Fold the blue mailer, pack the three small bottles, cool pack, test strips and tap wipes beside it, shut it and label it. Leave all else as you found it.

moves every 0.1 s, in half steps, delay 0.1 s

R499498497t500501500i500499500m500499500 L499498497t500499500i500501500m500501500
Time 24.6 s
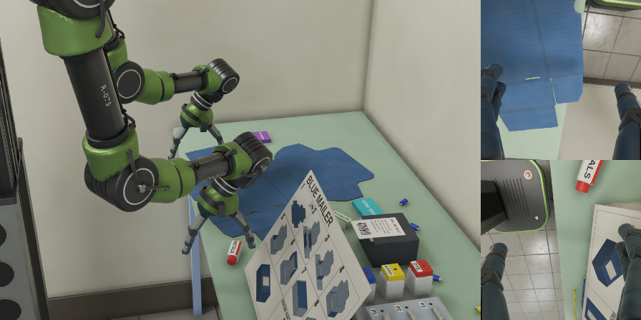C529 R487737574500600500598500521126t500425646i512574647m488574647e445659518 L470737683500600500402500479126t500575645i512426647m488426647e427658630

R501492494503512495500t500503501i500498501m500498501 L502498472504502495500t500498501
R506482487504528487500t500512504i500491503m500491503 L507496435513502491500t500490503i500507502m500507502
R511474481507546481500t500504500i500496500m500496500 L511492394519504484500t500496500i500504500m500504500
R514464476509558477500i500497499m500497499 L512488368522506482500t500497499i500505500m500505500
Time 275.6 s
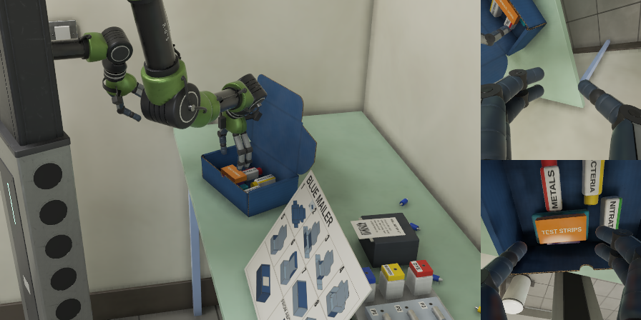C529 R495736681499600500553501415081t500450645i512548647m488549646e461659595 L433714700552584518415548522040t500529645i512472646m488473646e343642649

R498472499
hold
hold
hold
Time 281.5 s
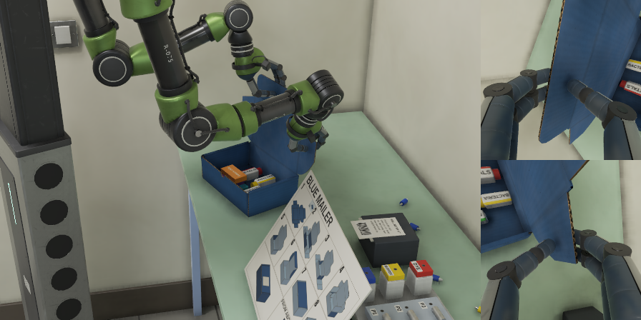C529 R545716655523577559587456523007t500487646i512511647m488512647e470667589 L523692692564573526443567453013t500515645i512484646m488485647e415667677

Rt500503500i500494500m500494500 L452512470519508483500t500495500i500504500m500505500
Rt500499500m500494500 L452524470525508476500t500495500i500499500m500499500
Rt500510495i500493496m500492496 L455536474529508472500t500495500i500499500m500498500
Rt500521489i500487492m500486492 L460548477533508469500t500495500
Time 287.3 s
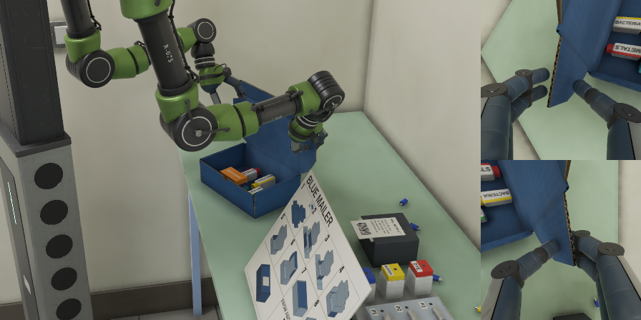C529 R546716656523576561583452528000t500491644i512505646m488507646e469668589 L499716719564577504449546427025t500521645i512480646m488478646e400669679

R467498491499568506500 L483498472496434500500t500495500i500505500m500504500
R458498491502580510500 L479498465489420499500t500496500i500505500m500504500
R452498495506590514500 L481498457484410497500t500496500i500505500m500501500
R450498503512596517500 L485498453481406493500t500495500i500505500m500499500
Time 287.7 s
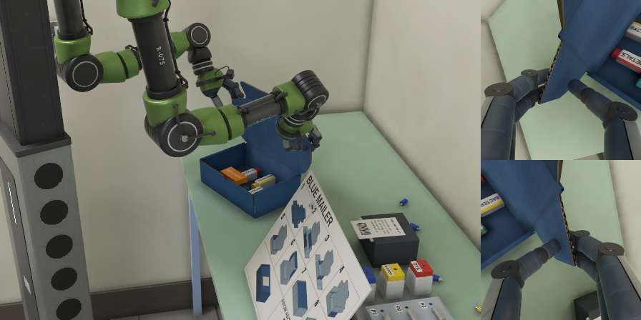C529 R541716654540578549590456496000t500491644i512505646m488508646e457669584 L496716715558578525479544413016t500516645i512486647m488481647e391670673

R452498508517598519500i500480488m500478487 L493498450477404489500i500505500
R456498514523596522500 L499498451474404485500t500495500i500505500
R459498520526590524500 L507498452472408480500t500501500i500505500
R463498522531582524500 L513500455475412477500i500505500m500502499
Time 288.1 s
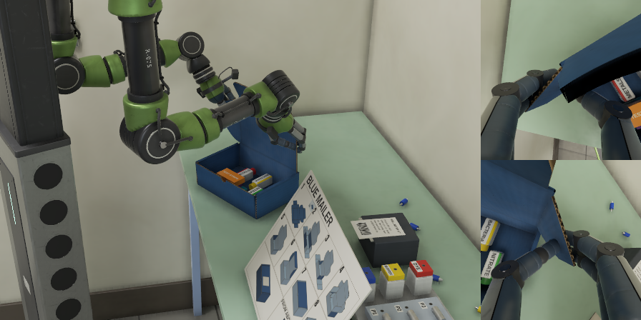C529 R534716655553579530578468447000t500491644i512504645m488507646e448670578 L495716709543579543529533410010t500511645i512491647m488476647e383669671

R468498525533568520500 L516500461479420474500t500493497i500504498m500508498
R474498523535556515500 L516502466486428473500t500482492i500511494m500516495
R474502512535540506500i500479488m500482491 L508504470494440471500t500475486i500518490m500523492
R473506500535526497500 L498508472504452469500t500480488i500519489m500521492
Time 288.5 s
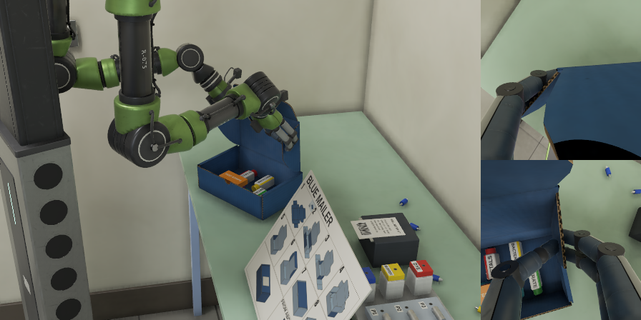C529 R530716659554581523554487417000t500491644i512505646m488504644e444669573 L497717703532579551569517430001t500505643i512493646m488480646e381669672

R468514487534512485500t500521489i500478487m500485492 L482514473516468468500i500521489m500519493
R464522478533502478500 L472522471525484466500t500483490i500522488
R463528471531494473500 L466528470534502465500m500516494
R462534468528492469500 L463534471540518468500
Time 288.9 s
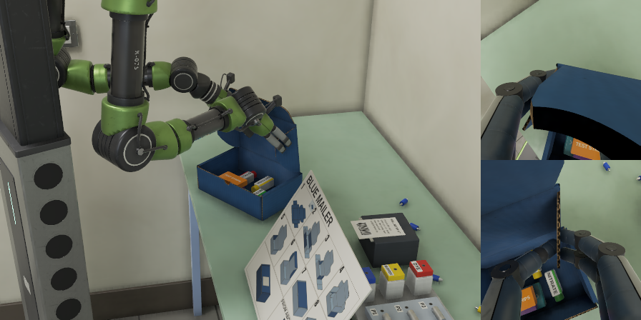C529 R526719657561572533547500412000t500491644i512506646m488504644e435667565 L494719700535569564583509445000t500503641i512493646m488483645e373668675

R464540469525490467500 L461542475546530478500t500483491
R466544470524490469500 L462548477554540488500
R469548472521490470500i500476486m500486493 L463556480562542501500i500523487m500513495
R474546476519492474500 L463562485563540508500t500483490i500521489m500515494
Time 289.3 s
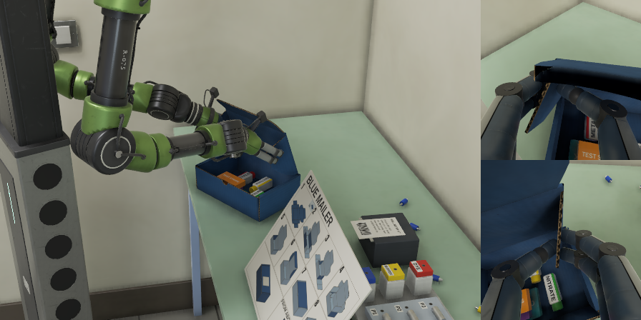C529 R521723653570555545551505414000t500491644i512507646m488503643e428665561 L490722696554544572575515435000t500501641i512491647m488485644e366665678

R478542481513494482500t500524486i500480490m500485493 L471552491547530509500
R486530487
Lt500489493
hold
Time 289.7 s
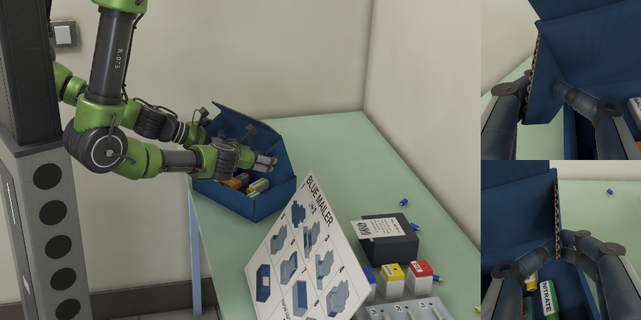C529 R519726651575543551554506416000t500491644i512506646m488504644e426664561 L487726694564528572563533430000t500497638i512485649m488485645e365665679

hold
hold
R486534491503498495500 L486526498516506508500
R482542487508498484500 L481536498530514512500t500492496i500522491m500512496
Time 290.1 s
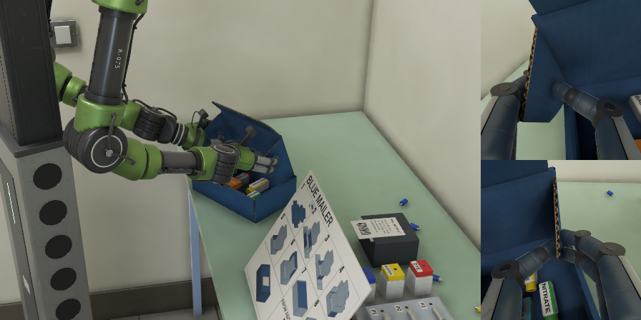C529 R519726651575542551554506416000t500491644i512506646m488505644e426665561 L487727694564528571563534430000t500497638i512485649m488485645e365665679

R483544485509498476500 L482534496531514510500t500497499i500508498m500504499
R486536487508500475500 L487526498521510508500t500501500i500501499m500499500
R491526491507500477500 Lt500503500i500500499m500498500
R490522493504502482500 L498506499504500502500t500500499i500504499m500500499
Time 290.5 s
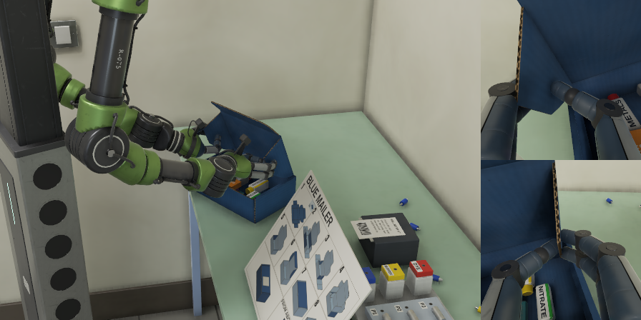C529 R518729650579531554555504417000t500492643i512506646m488506645e427665562 L485730693568521570556546432000t500497639i512480650m488484645e365665680

R490522493504504487500 L501500498496498500500t500501500i500503499m500499500
R490520493502504492500 L497498496489496499500t500504501i500500499m500496500
R492520494500504496500 L488494488472492498500t500518505i500493497m500487501
R492518494499504497500 L477488478460488496500t500521506i500494496m500487501
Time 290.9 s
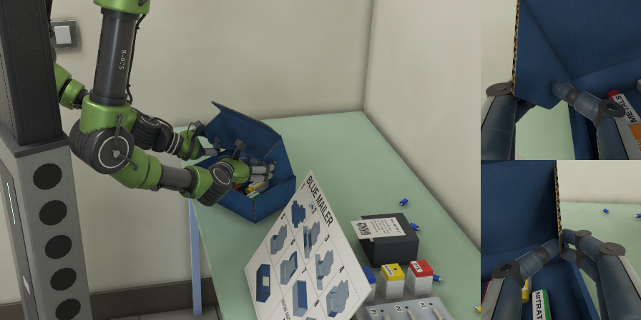C529 R518729650582521553554502416000t500493643i512507647m488506645e429666562 L484731693568522570556546431002t500499638i512479650m488482645e365665680

L462482464452490499500t500518505i500496496m500493501
R492518494 L445480458453494502500t500511503i500501499m500500501
R492518494499502502500 L426478469462496506500m500504500
L409478490472492509500t500503501i500505500m500506500
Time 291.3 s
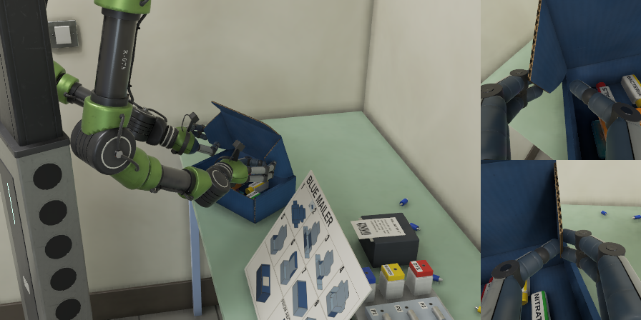C529 R518730650583520552552501415000t500493643i512507647m488506645e430666561 L477729687564541566561526425032t500521645i512473647m488472647e356661685

L403474527484482515500m500504500
L407464555496472518500t500504500i500499500m500499500
R494516495497500501500 L429446564501470521500m500498500
L454426554504472520500t500504500i500496500m500497500
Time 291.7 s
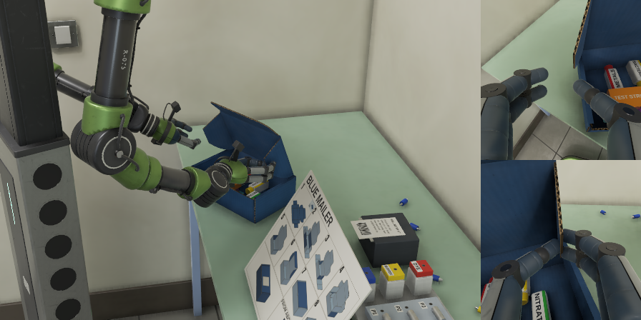C529 R518730650584520551552502414000t500493643i512507647m488506645e430666561 L462725692554551567566524429032t500525645i512476647m488475646e344655688

L484410534504478520500t500504500i500496500m500497500
L508398515504486520500t500504500i500496500m500496500
L534396499502496523500t500505500i500495500m500495500
L556398485503506526500
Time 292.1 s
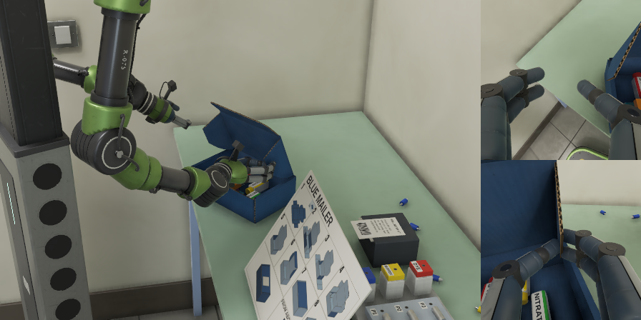C529 R518730650584520551551501414000t500493643i512507647m488506645e430666561 L458710697540555574571533437041t500530645i512472647m488471647e343654686

L576414472503518530500t500505500i500495500m500495500
L592430462503530535500
L601448455505542540500t500506500i500494500m500494500
L606464449503554544500t500504500i500496500m500496500
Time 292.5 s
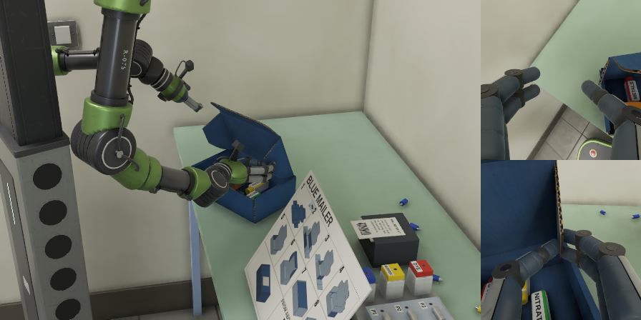C529 R518730650584520551551501414000t500493643i512507647m488506645e430666561 L470697693537560571557545432051t500535645i512467647m488467647e357662681

L607480443504564546500t500506500i500494500m500494500
L606492440503574548500i500496500m500496500
R494514495498498504500 L602504436501582549500t500508500i500494500m500494500
L596512438499588548500t500506500i500496500m500496500
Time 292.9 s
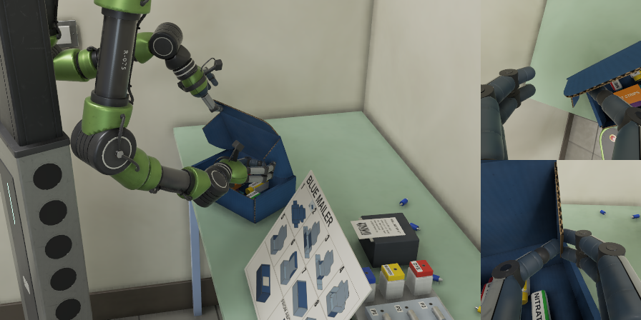C529 R518730650584520551551501414000t500493643i512507647m488506645e430666561 L485694685543567561524556421062t500540645i512461647m488461647e374668677

L586518437495592547500t500506500i500494500m500494500
R494514495 L575520441493588543500t500503500
L549516457492564531500
L527508475494536517500
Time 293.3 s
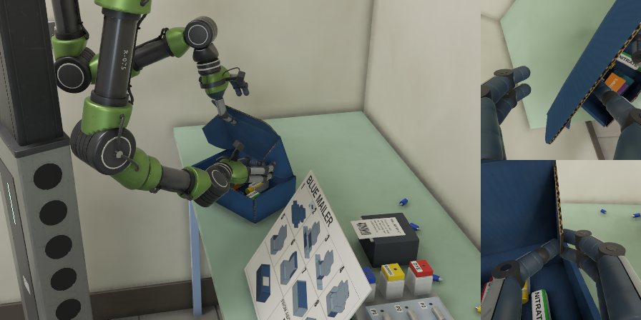C529 R518730649583521551552502415000t500493643i512507647m488506645e430665561 L501698672548581534463554424075t500547646i512455647m488455647e401670673

hold
hold
hold
hold
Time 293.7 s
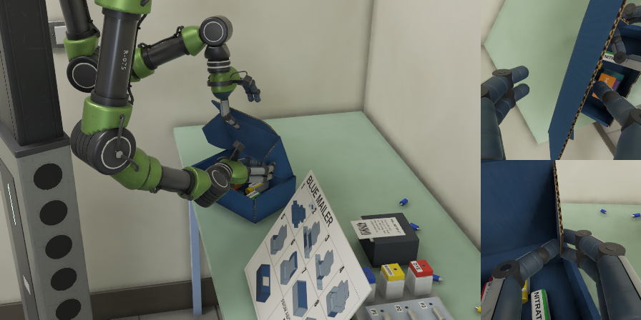C529 R518730649583521551552502415000t500493643i512507647m488506645e429665561 L503698670547584528453550427076t500547646i512455647m488455647e403669673

hold
R497506496497498501500 L485500513498494499500t500499500i500501500m500501500
R502498496496496503500 L471498524498488499500t500496500i500503500m500503500
R504494497494494504500 L458496533497482496500t500498500i500502500m500502500
R504492500493492505500 L451492537497480496500t500495500i500504500m500504500
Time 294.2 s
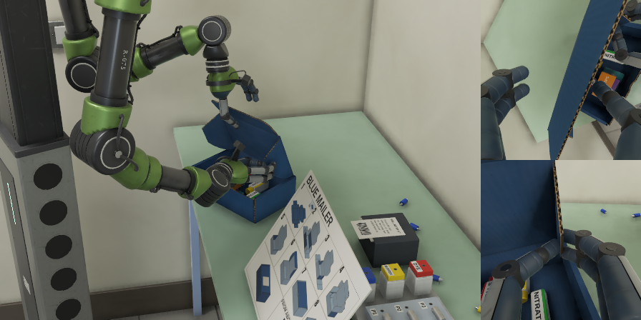C529 R518730649583522552553501415000t500493643i512507647m488506645e428665561 L501698672546584529456550425072t500545646i512456647m488456647e400670674

R504492500491488505500 L448490539497478496500t500499500i500501500m500501500
R505490498490486506500 L451486543498476495500t500495500i500504500m500504500
R510490498488480506500 L454482549499474493500t500499500i500501500m500501500
R514488498486476506500 L457480553497472492500
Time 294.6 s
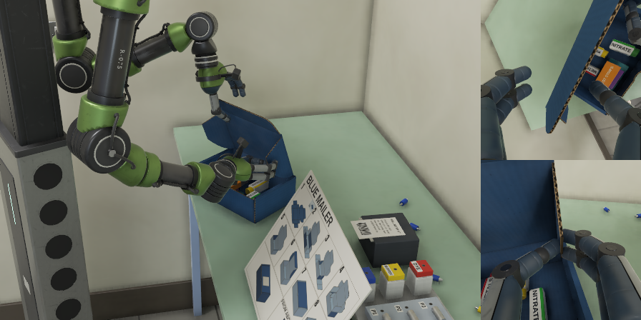C529 R519728649579527555558499418000t500493643i512507647m488506646e426665563 L493697679544583533467549420066t500542646i512459647m488459647e391670674

R520484496483470507500 L461480554498472490500i500501500m500501500
R526482497479466508500 L462480553498470490500t500499500i500501500m500501500
R531480495476458508500 L461486548497472492500t500496500i500503500m500503500
R538478494473452509500 L462490542497472492500t500497500
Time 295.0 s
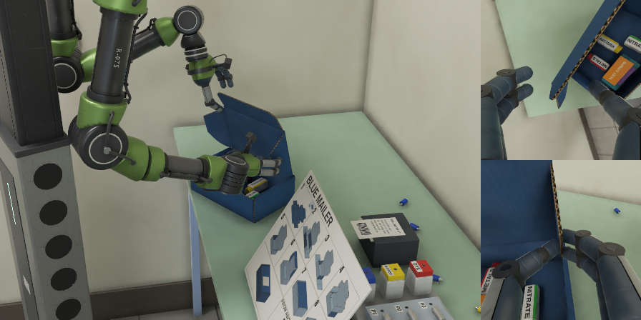C529 R522726649567536565571494430000t500493643i512507647m488506646e428666570 L487693688543582539482549415065t500541646i512460647m488459647e385669673

R546480491471446510500 L463500536495474493500t500495500i500505500m500505500
R549482490469444509500t500516491i500485492m500486493 L466506528495476493500t500499500i500502500m500502500
R548484492469446509500t500506498i500495498m500495498 L469512523494478495500t500496500i500503500m500503500
R542486496470452508500t500499500i500501500m500501500 L473516520494478495500t500499500i500501500m500501500
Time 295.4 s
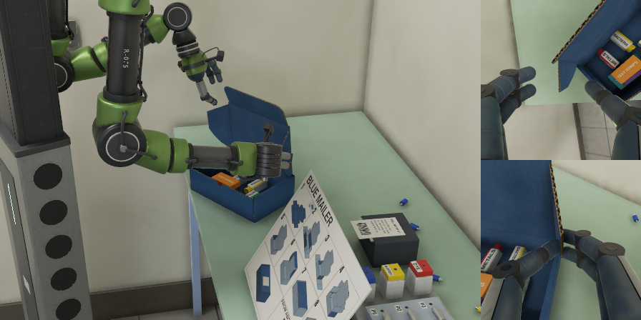C529 R529723648545550575588489455000t500493643i512506647m488507646e442669577 L481693694540582542497547412057t500537646i512463647m488463647e378669671

R531488499476462508500t500498500i500502500m500501500 L479520516494478495500
R521490503479474508500t500500499i500500499m500499499 L481524516493478497500t500499500i500501500
R511486505480486506500t500499500i500501500m500500499 L489528513493478497500i500502500m500502500
R505478509476494500500t500497500i500504500m500503499 L497530512494478495500t500498500i500503500m500503500
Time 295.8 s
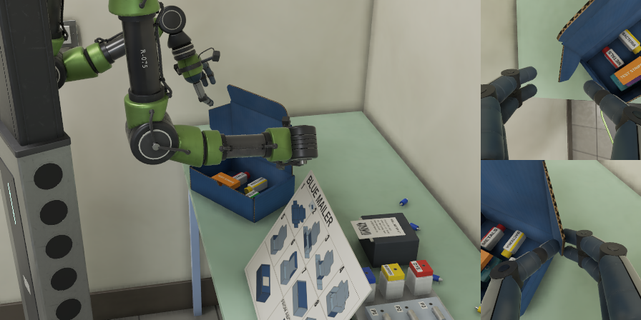C529 R533722648527562574596488475001t500490643i512508646m488509646e454670581 L478697697537582543509543410055t500536646i512464647m488464647e375668670

R502472510471502495500t500484501i500515500m500515500 L506532512494478495500t500496499i500503499
R499470511464510492500t500490501i500507500m500507500 L512534512494480495500t500498500i500503500m500503500
R497468512460516490500t500487501i500512500m500511501 L516536512494480495500t500496499i500503499m500503499
R497468512460518487500t500495501i500506500m500505501 L521538512495480493500t500499500i500502500m500503500
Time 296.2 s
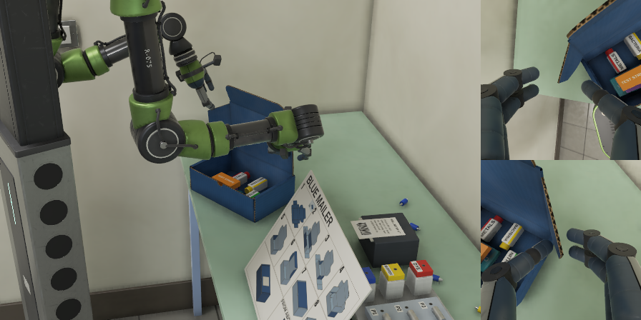C529 R534718650529573562595482476022t500479644i512517647m488518646e453670581 L479702699533583544520540410049t500533645i512467646m488467647e375668669

R497468512460520485500t500493501i500510500m500509501 L521538512495480493500t500496500i500503500m500503500
R498470513462520486500 L521536512494482495500t500501500i500500501m500501500
R498478508472514489500 L514524507495488496500
R500486504 Lt500502500
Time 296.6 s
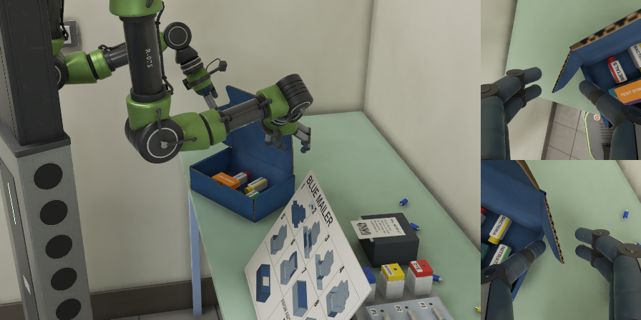C529 R534714651541582541591469472038t500472645i512527647m488527647e453670581 L483708701531584545531536412044t500531645i512469647m488470646e377668670

hold
hold
L498500499
hold
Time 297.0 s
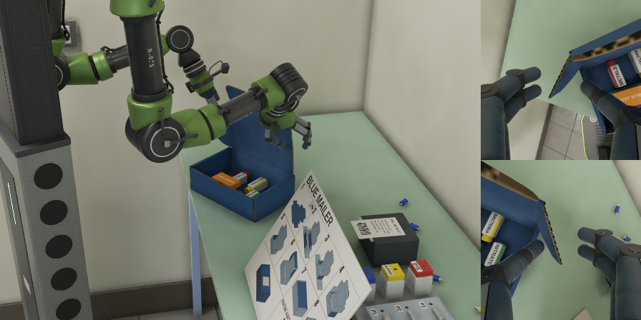C529 R534713651543583537590466471039t500471646i512528647m488528647e453670581 L483709701531584545533535412046t500532645i512469647m488469646e377668670

R495502497504494502500t500501500i500499500m500499500 L496510505499508497500i500502499
R493510492512480503500 L489528513496524494500t500493499i500507498m500505499
R491516491516472508500t500505500i500495500m500494500 L488542516494538490500t500497500i500504499m500503500
R495522497518468509500t500505500i500495500 L493542514493546488500t500490501i500506501m500510501
R498520504515474510500t500505500i500495500m500494500 L500530509492548485500t500497501i500503501m500503501
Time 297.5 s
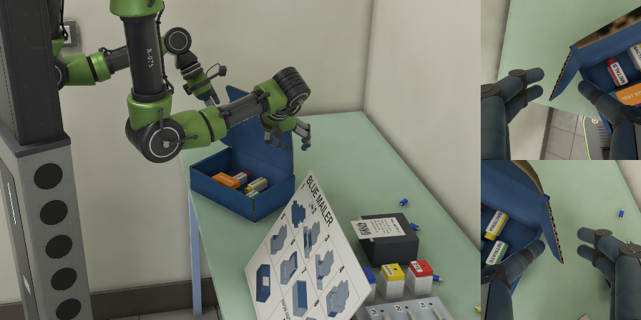C529 R533714651537581545593470479034t500474646i512526647m488525647e454670581 L482714703539583539522532408038t500528645i512473646m488473646e375668667

R500514504512480508500t500505500i500495500m500494500 L502520505492544485500t500496500i500504500m500504500
R501506503507488508500t500505500i500495500m500494500 L501508503494538486500t500495500i500505500m500506500
R500502500t500505500i500495500m500494500 L499502502494528488500i500505500
R498500499503500504500t500505500i500495500m500494500 L497500501495516493500t500495500i500505500m500505500
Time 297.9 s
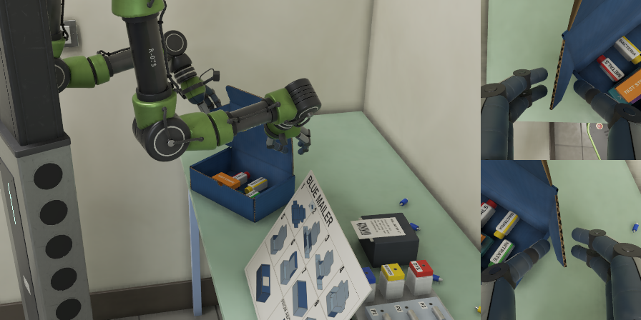C529 R534717652527580554596476487021t500480646i512520647m488518647e457670583 L483717704553581524502527404026t500522645i512478647m488479647e377668665

R496500498501506503500t500505500i500495500m500494500 L497500501494504495500t500495500i500505500m500506500
R494500499504518506500t500505500i500495500m500494500 L500500496492490494500t500495500i500505500m500506500
R487500498506530512500t500505500i500495500m500494500 L499500488486474493500t500495500i500505500m500505500
R479500499512544517500t500505500i500495500m500494500 L501500479478462490500t500495500i500505500m500506500
